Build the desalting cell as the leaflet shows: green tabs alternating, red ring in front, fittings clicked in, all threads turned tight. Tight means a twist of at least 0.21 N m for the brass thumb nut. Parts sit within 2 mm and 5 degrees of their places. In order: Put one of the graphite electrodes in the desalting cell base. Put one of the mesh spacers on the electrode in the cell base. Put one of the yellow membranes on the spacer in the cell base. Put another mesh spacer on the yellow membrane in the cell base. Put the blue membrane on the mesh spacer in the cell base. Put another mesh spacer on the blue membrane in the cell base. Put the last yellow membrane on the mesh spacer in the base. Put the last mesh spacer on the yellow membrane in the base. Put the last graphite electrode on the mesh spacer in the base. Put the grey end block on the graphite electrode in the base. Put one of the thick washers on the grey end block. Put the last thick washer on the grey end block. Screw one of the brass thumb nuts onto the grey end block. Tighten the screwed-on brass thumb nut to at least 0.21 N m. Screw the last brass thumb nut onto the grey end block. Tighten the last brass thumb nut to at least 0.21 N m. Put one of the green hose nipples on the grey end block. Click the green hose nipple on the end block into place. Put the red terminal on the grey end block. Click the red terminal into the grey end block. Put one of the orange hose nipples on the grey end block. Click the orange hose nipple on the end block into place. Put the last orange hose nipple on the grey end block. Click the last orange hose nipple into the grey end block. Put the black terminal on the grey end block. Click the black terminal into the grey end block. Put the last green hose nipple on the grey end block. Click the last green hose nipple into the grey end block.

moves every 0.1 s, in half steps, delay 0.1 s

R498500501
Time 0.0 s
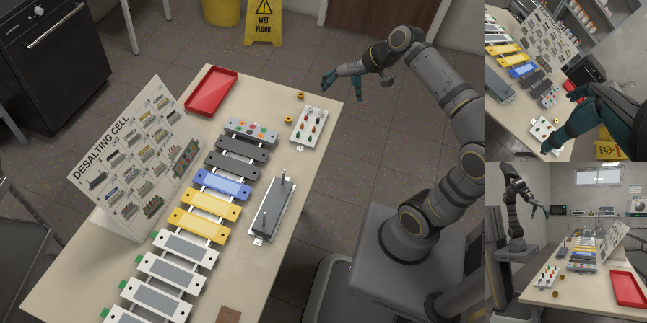C555 R568680434500600500408500538080t513490603i518589604m503590605e622650356

B502503500
B506512500
B512524499
B517536499
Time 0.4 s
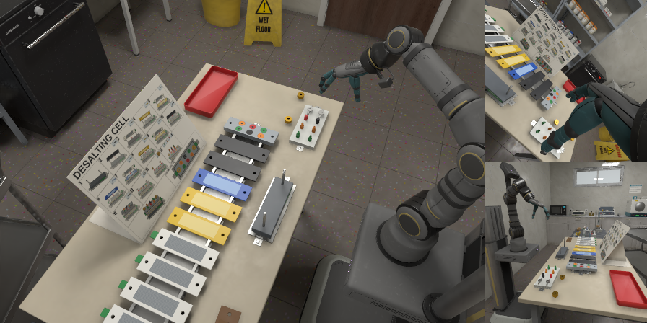C555 R566680432500600500408500538080t513490603i518589604m503590605e621650355

B522545499
B526551499
B528555498
B528557498
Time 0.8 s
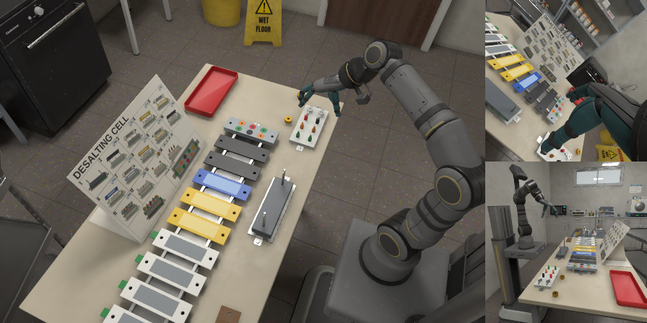C555 R551680420500600500408500539080t513490603i518589604m503590605e606650342

B528556499
B526552499
B522545499
B517536499
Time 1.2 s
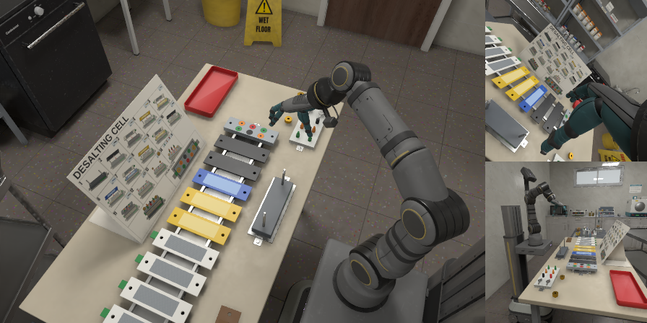C555 R529680401500600500408500539080t513490603i518589604m503590605e586650325

B512524499
R503500505 B506512499
hold
hold
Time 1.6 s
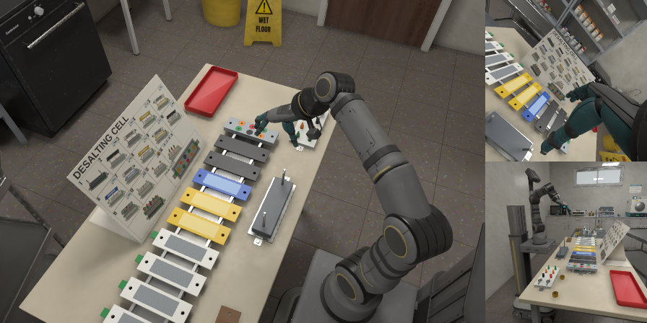C555 R522680395500600500408500539080t513490603i518589604m503590605e576650317

hold
hold
R498502501
R499510503e500510500
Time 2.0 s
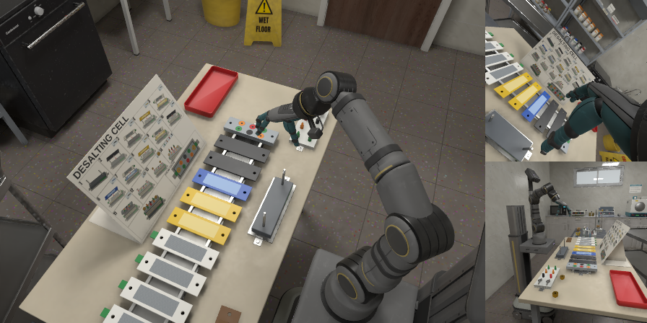C555 R523680395500600500408500539080t513490603i518589604m503590605e577650317

R499526503e500526500
R498544501e500542500
R498560501e501550497
R498562501e501552497
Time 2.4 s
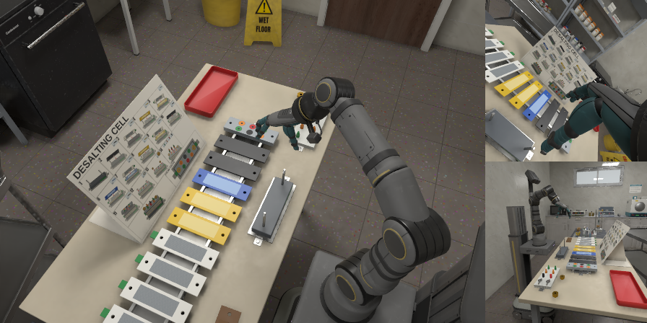C555 R523686395500600500408500539080t513490603i518589604m503590605e577654317

R500558500e502552499
R498552501e502552499
R498550501e500552500
R498550501e500552500
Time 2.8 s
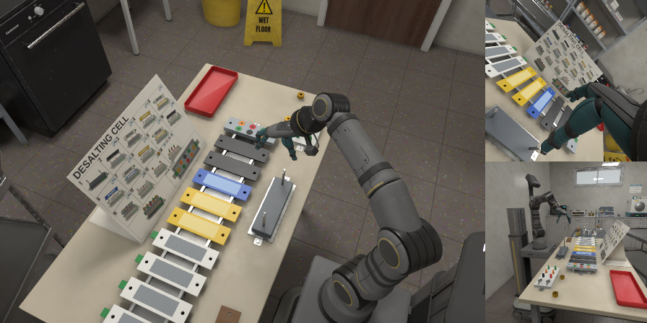C555 R523696395500600500408500539080t513490603i518589604m503590605e577663317

R499548503e500552500
R501540502e498552501
R498526501e499538503
R498512501e498522501
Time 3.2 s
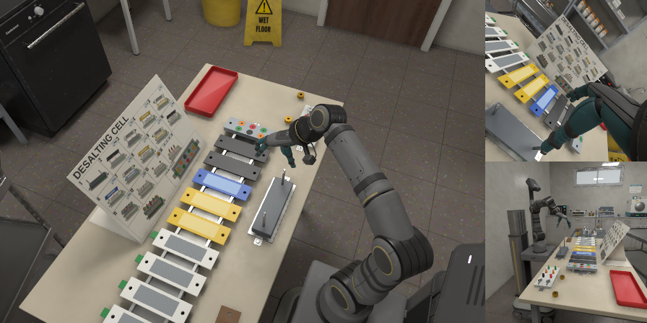C555 R523704395500600500408500539080t513490603i518589604m503590605e577672317

hold
hold
hold
R484488516500510500500t500504501i500497501m500496500
R468476533500522500500t500509501i500491501m500491500
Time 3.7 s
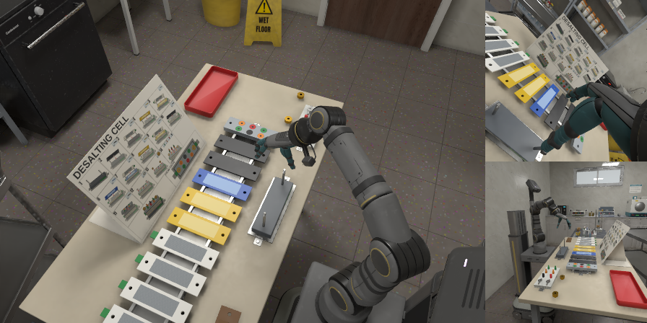C555 R523704395500600500408500539080t513490603i518589604m503590605e576675317

R451476552500534500500t500502501i500497501m500499500
R441484562500542500500t500509502i500494501m500496500
R435494568500546500500t500504500i500497500m500496500
R432498570501548502500t500504500m500495500
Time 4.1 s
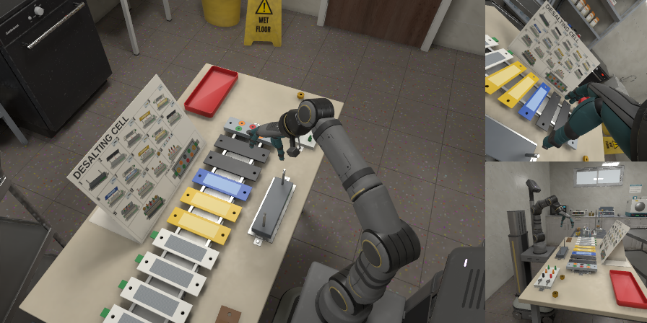C555 R517701401500600500414500551076t513495604i518584606m503585605e572674323

R434502569501548502500i500498499m500496500
R435506568501548502500t500501500i500499500
R441514562503548501500t500510501i500494501m500495500
R446520557503548501500t500501500i500499500m500499500
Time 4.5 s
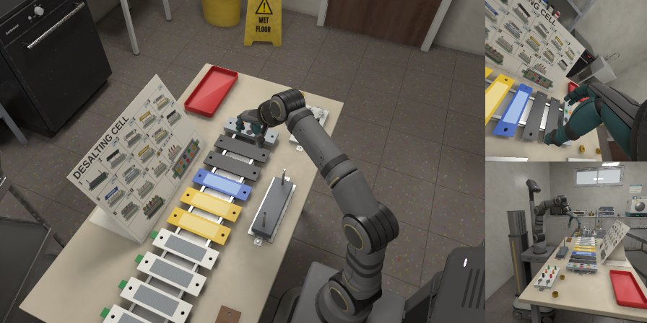C555 R505701414500600499435501576066t513500605i518579606m503579605e565675333

R452528549503546501500t500506500i500496500m500498500
R458536543501546502500t500495499i500503499m500502500
R466546536500546500500
R472554531502548499500
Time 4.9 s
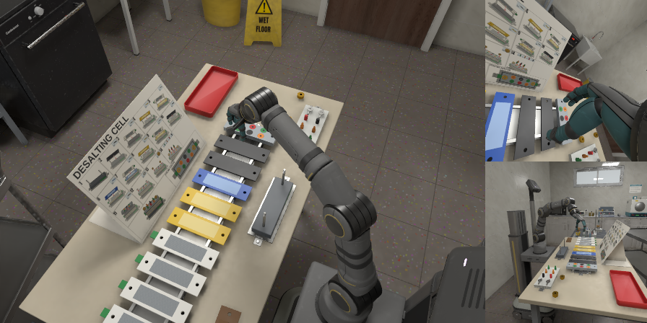C555 R496705423500600500458500591059t513505605i518575606m503577605e557679341

R477564525502548499500
R482572517503548501500
R488582512501548502500
R494588506500548500500
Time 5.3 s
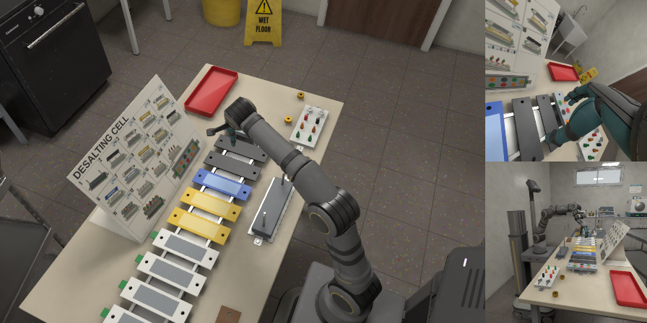C555 R492716428500600500486500599065t513500605i518578605m503579605e550682344

R497592502500546500500
R500594500500546500500
R500594500500546500500
R500592500500546500500
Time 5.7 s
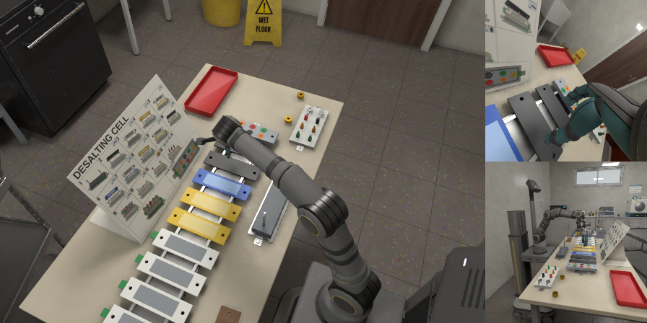C555 R491729429500600500511500599066t513500605i518578605m503579605e544685345

R500584500502538499500
R501570502502526499500
R500544500500514500500
hold
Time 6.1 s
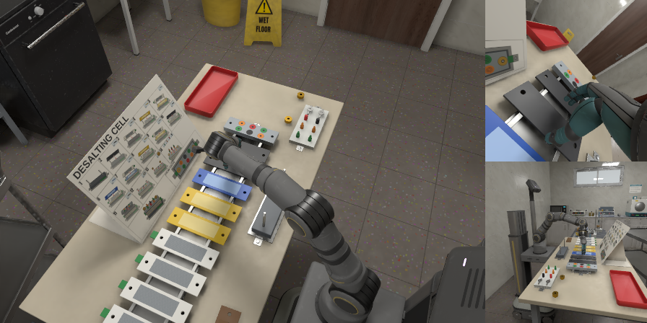C555 R491746428500600501537499593066t513500605i518578605m503579605e538689347

hold
hold
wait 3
R502510503
R504520502
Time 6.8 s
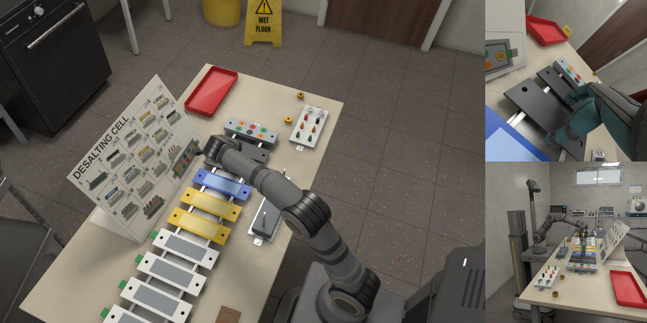C555 R491749428500600500539500592066t513500605i518578605m503579605e537690347

R504528502
R503530501
R501526502
R500520500
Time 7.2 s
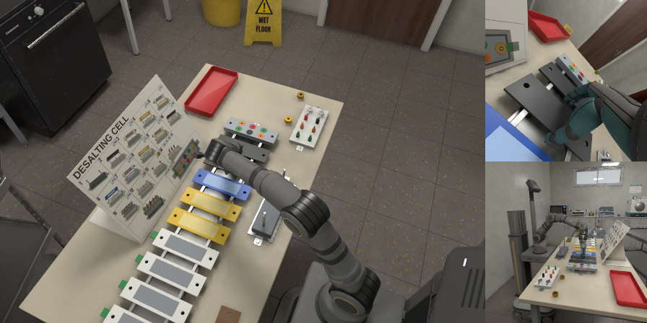C555 R492753429500600500539500592066t513500605i518578605m503579605e537690347

R500512500
hold
hold
hold
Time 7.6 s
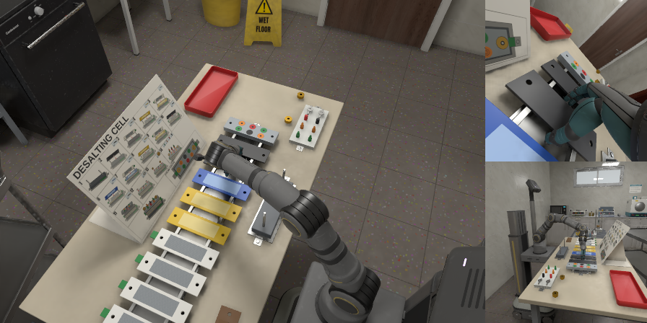C555 R492756429500600500539500592066t513500605i518578605m503579605e536691348

Rt500507500i500494500m500494500
Rt500510500i500493500m500492500
Ri500493500m500492500
Ri500496500
Rt500507500i500495500m500495500
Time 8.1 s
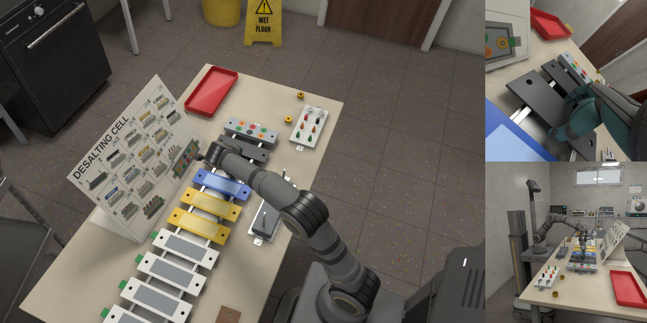C555 R492756429500600500539500592053t513507605i518573605m503573605e536691348

Rt500509499i500493500m500493499
Ri500491500m500492499
Rt499511499i500491499m500491498
Rt499514499i500491499m500491498
Rt499516499
hold
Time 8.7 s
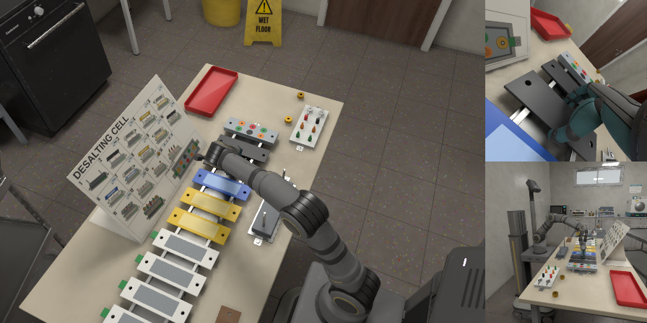C555 R492756429500600500539500592051t512505604i518569605m503569605e536691348

hold
R500468500500494500500
R500436500500488500500
R502416499500476500500
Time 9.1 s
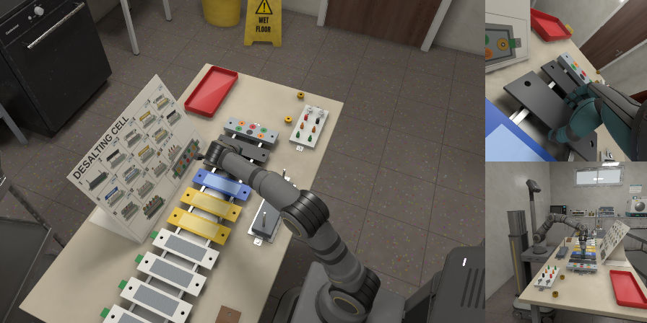C555 R492753429500600500538500593051t511505604i518569605m503569605e537690347

R505418497500464500500
R509426492500456500500
R512434486500452500500
R517440481500452500500
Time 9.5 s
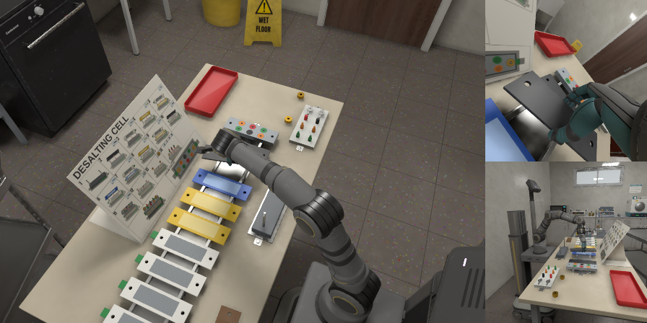C555 R493740428500600500517500598051t511505604i518569605m503569605e543685345

R521448476500452500500
R525454471500452500500
R528460465499452498500
R532468460499452498500
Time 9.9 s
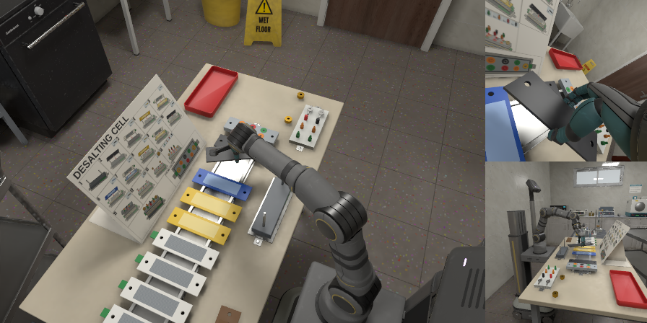C555 R496731424500600500488500599051t511505604i518569605m503569605e553679340

R536474455499452498500
R539480452500450500500
R544484449500452500500
R547490445500452500500
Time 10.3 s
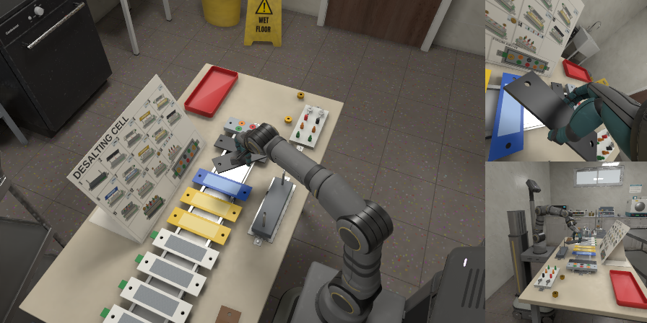C555 R503727416500600501460499592051t511505604i518569605m503569605e563675332

R549494441497452499500
R551498437497450499500
R551498437497450499500
R551500437500452500500
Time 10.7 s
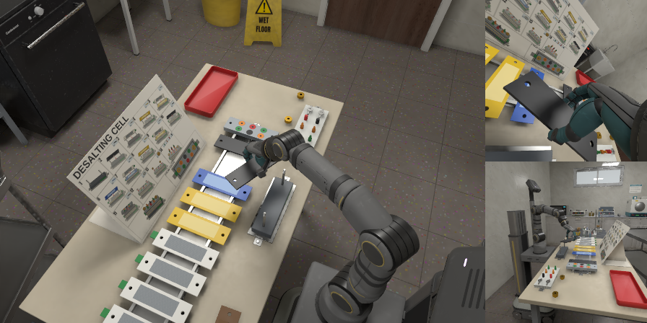C555 R511726405500600500435500576051t511505604i518569605m503569605e573674323

R551500440500452500500
R549504441499452498500
R545510446497452499500
R532520460497460499500
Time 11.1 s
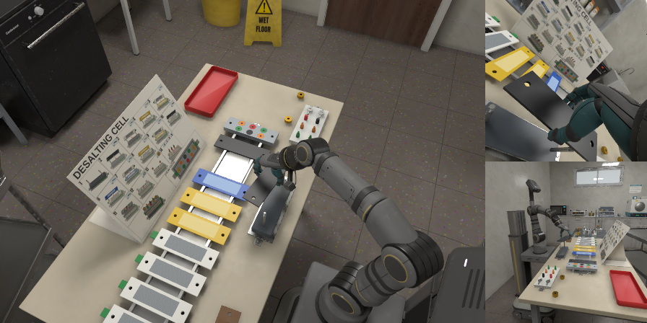C555 R520726395500600501416499555051t511505604i518569605m503569605e582675316

R521528476497470499500
R509522488499482498500
R502512496499492498500
hold
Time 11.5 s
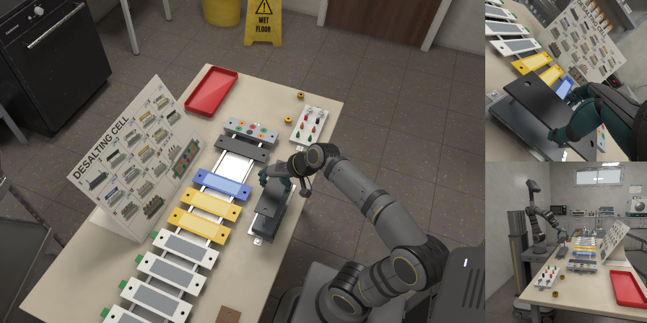C555 R524730390500600501408500539051t511505604i518569605m503569605e587676314

hold
hold
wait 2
R498504501498502501500
R500508500497504502500
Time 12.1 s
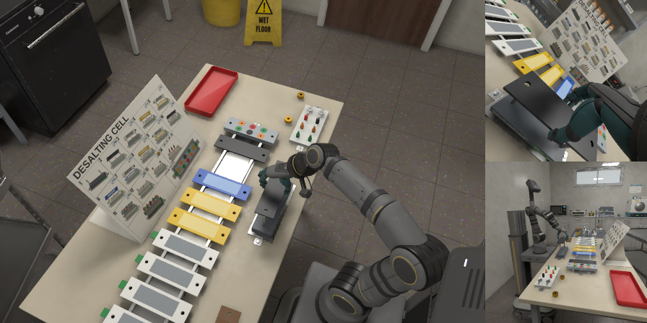C555 R524730390500600500408500539051t511505604i518569605m503569605e587676314

R500512500
R499510503
R497508502
hold
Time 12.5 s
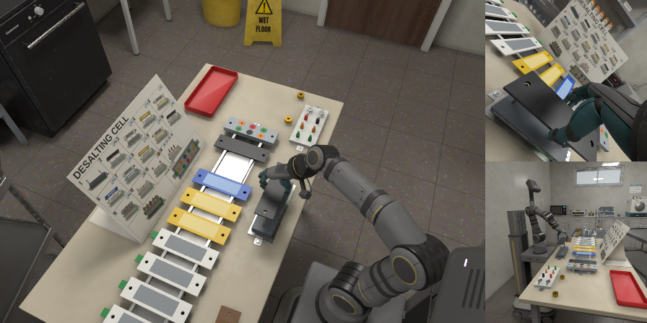C555 R524732390499600499409500541051t511505604i518569605m503569605e587676314

hold
R500502500
hold
R503502501
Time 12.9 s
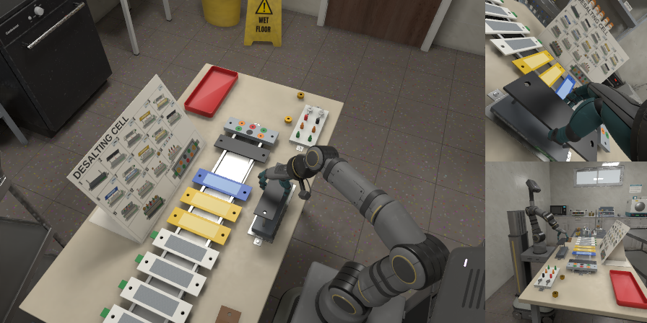C555 R524733390499600499409500541051t511505604i518569605m503569605e586676315

R501500502
R499500503
hold
R498502501
hold
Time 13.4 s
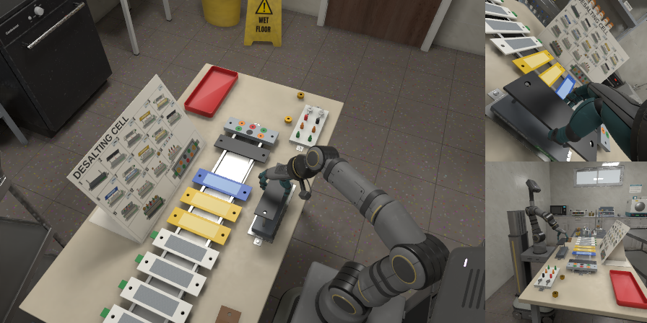C555 R524733390499600499409500541051t511505604i518569605m503569605e586676315

hold
hold
R498526501
R498554501
R498580501499502498500
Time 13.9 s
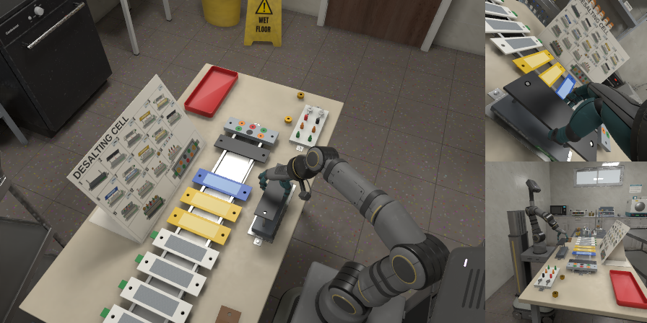C555 R524734390499600499409500541051t511505604i518569605m503569605e586676315

R501586502
R500572500
R500554500500500500500
R498528501
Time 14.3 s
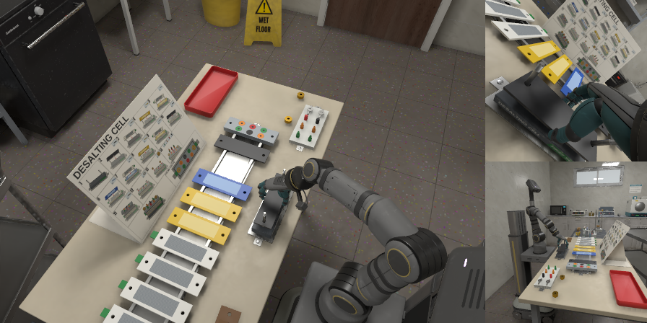C555 R524748390500600498409501541051t511505604i518569605m503569605e584676318

hold
R498504501t502506500i500501500m500501500
Rt503510500i500502500m500502501
Rt504514500i499502501
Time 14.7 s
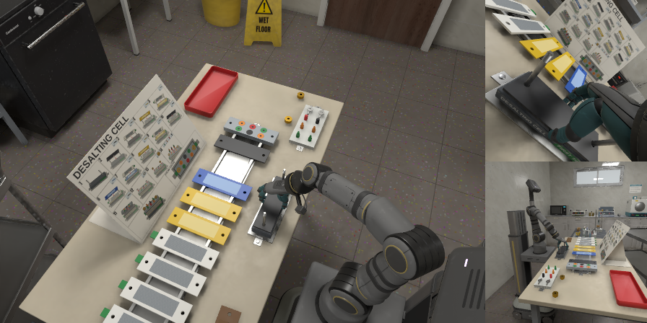C555 R524751390499600499409500541051t511505604i518569605m503569604e584675319

Rt504515500m501499502
R498500501t504516499i499497501m501497501
Rt502507500i500498500m500498500
Rt499499500i501499499m499499499
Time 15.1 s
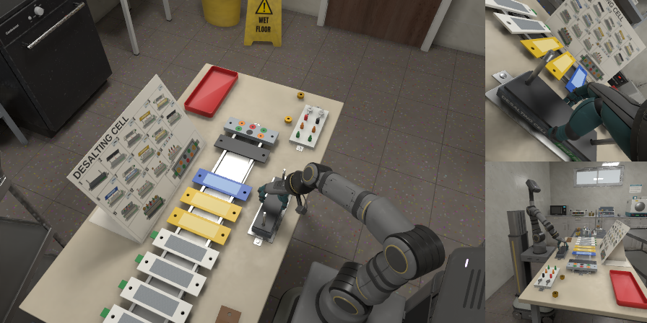C555 R524752390500600498409500541052t513508605i517573606m504573606e584675319

R497484502500498500500t499498500i500501499m499501499
R498450501500492500500t500498500i500502500m500502500
R496414498500480500500t500498500i500503500m500503500
R490390492500468500500t500495500i500505500m500505500
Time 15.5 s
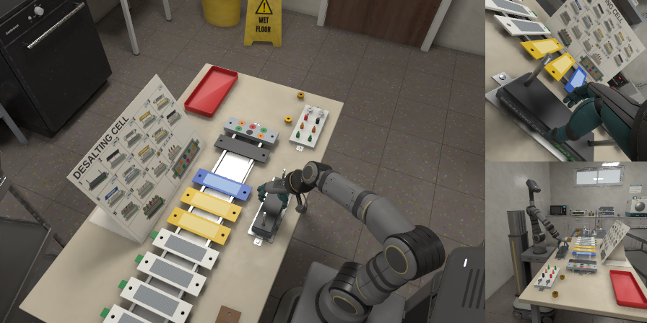C555 R524749390500600499408500540055t512505605i518573605m503573605e584676318

R476394479500458500500
R453414460500454500500i500503500m500503500
R431444438500454500500
R412472422500454500500i500501500
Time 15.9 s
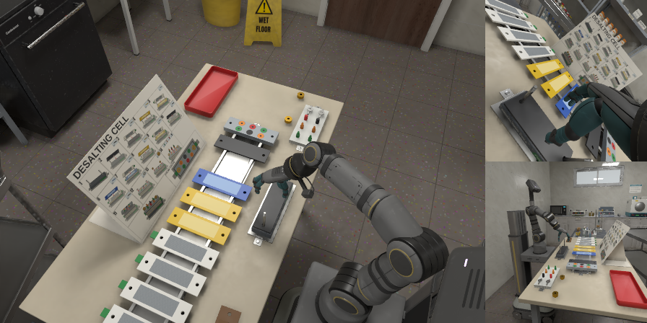C555 R520731387500600499402500519064t512501605i518578605m503578606e586676318

R403490413500456500500
R398498409498456501500
R397500407498456501500
R397500407498456501500
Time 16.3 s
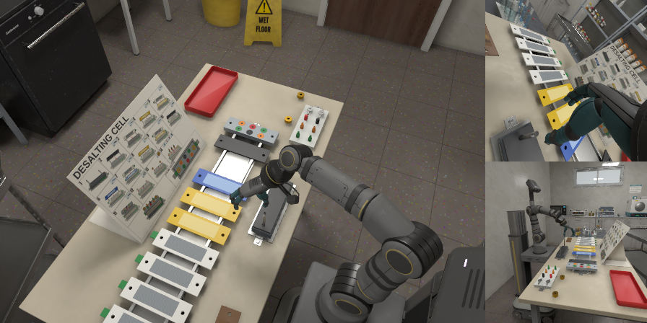C555 R507728374500600499400500495065t512500605i518578605m503578606e583675321

R397500407501456502500
R397500407501458502500
R397500407501458502500
R397500407498456501500
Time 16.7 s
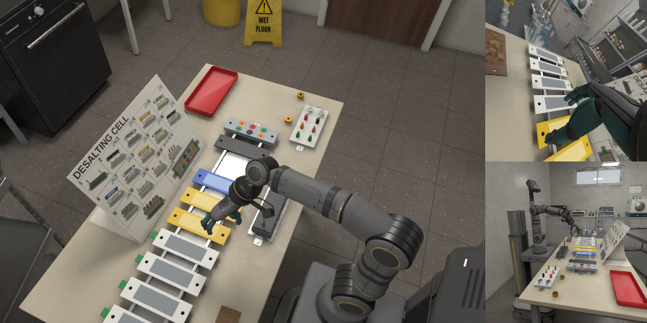C555 R489728358501600500405501469065t512500605i518578605m503578606e574674324

R397500407498456501500
R397502407498456501500
R399504406501456502500
R400508408501456502500
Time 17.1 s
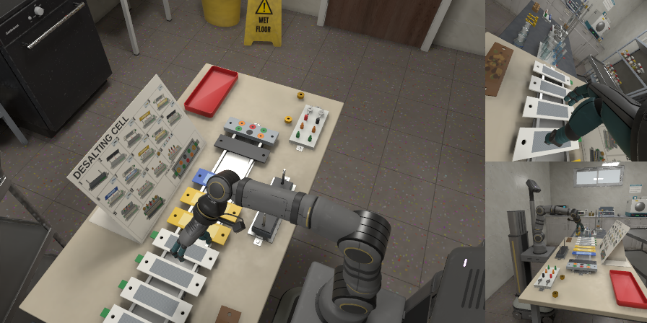C555 R469728340501600500418501443065t512500605i518579605m503578606e560675327

R407518416499456503500
R416534424498454501500
R431554438498454501500
R447576452500454500500
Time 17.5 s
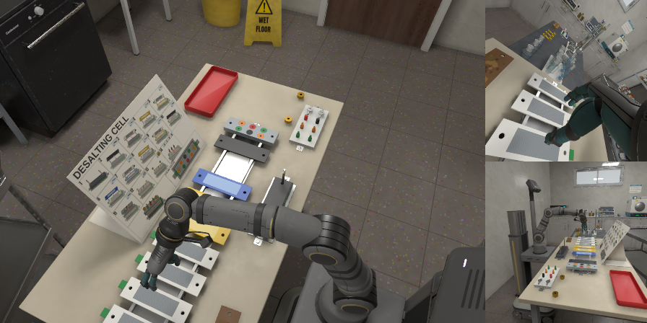C555 R452730325501600500437501423065t512500605i518579605m503578606e542681328

R465586472499460503500
R483586487499470503500
R494564497498482501500
R500536500500492500500
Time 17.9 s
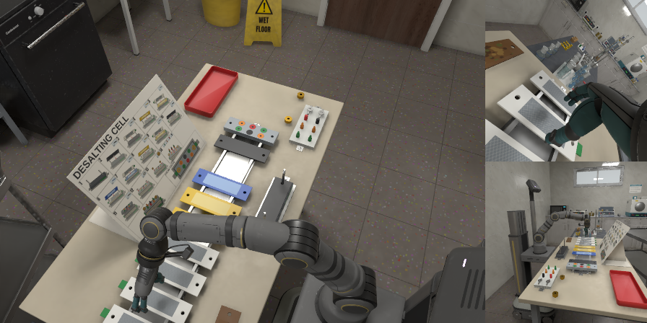C555 R445744318500600500458500409065t512500605i518579605m503578606e530690329

hold
hold
hold
hold
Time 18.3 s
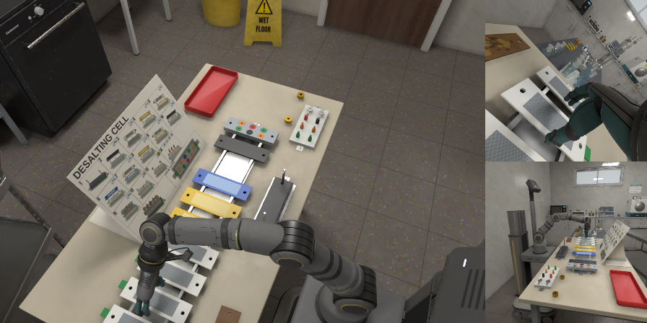C555 R445749318501600500461501408065t512500605i518579605m503578606e528691330

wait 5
R499498503
hold
hold
hold
R500510504
R500520504
R500528504
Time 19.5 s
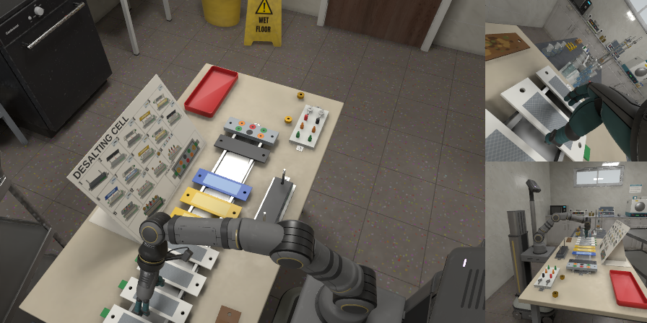C555 R445749318500600500461501408065t512500605i518579605m503578606e528691330

R499528503
R501526502
R501520502
R501512502
